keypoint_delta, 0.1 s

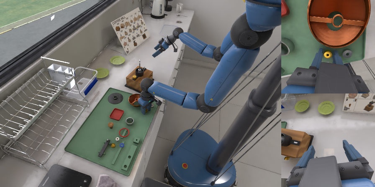R 120 735 1171, -64 75 13, 20 0 98, 94. L 41 868 698, 0 100 0, 74 0 67, 36. Base. Camera 1737, 1 71 70, 100 -1 0

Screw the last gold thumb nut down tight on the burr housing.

R500500500 L500500500473501477526501524
